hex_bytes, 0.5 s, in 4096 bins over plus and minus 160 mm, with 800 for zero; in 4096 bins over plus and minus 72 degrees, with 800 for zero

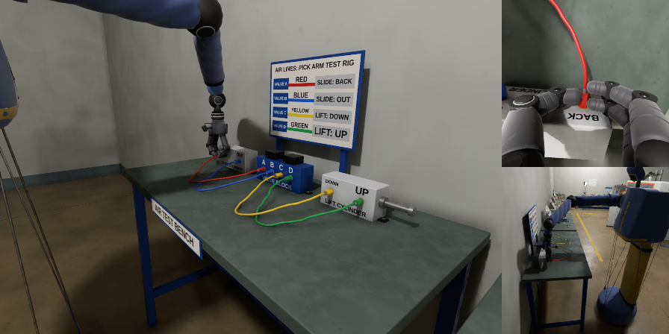R -151 288 1294, 0 100 0, -63 0 77, 7, tips 0 -17 158, 15 11 159, -15 14 159. Base. Camera 336, 0 25 97, 100 0 0

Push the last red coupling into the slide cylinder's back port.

82980A77E800800800C988007C97FE80084880B800886805800800800
